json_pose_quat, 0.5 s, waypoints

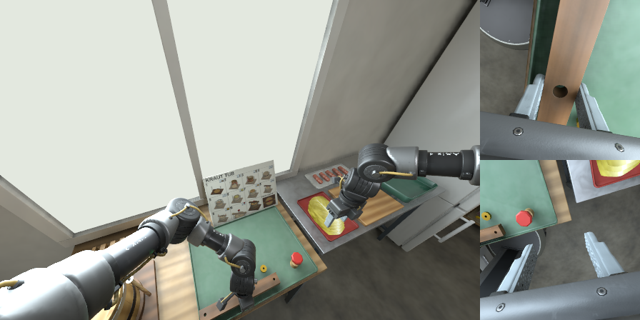R 499 -320 311, 1 -1 -100, 40 -92 1, 63. L 303 15 37, 0 0 -100, 89 45 0, 40. Base. Camera 137 8 862, 78 7 -62, 9 -100 0
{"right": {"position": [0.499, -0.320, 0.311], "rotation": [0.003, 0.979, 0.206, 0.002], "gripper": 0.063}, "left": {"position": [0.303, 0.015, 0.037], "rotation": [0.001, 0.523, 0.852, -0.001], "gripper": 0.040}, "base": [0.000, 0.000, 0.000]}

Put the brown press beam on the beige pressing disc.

{"left": {"position": [0.311, 0.032, 0.230], "rotation": [-0.001, 0.524, 0.852, -0.001], "gripper": 0.030}}
